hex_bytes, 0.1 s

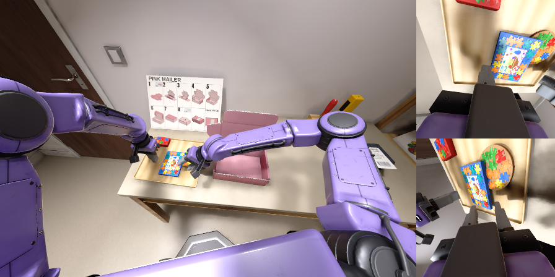R -101 546 307, -64 76 11, 75 65 -14, 40. L -249 560 345, 11 99 -2, 98 -11 -18, 0. Base. Camera 623, 0 77 64, 100 0 0

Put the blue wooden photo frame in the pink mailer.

7F980985A81C8017FC8A67FB80B84580D7F7800FFF800800800
